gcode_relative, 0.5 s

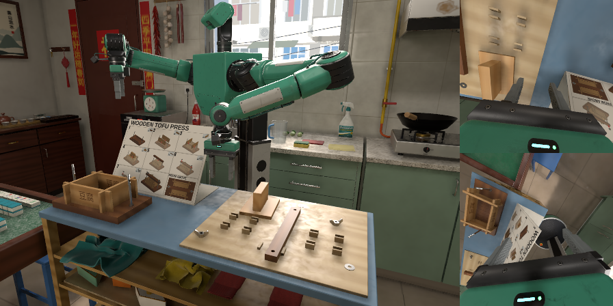R 536 -59 371, 0 -1 -100, -34 -94 1, 110. L 339 454 130, 0 0 -100, 61 -79 0, 55. Base. Camera 825 1280 476, -51 -82 -27, -85 53 0

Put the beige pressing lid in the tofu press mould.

T2 G91 G1 X-92.4 Y54.4 Z-15.9 A-0.1 B0.3 C0.7 S60.5
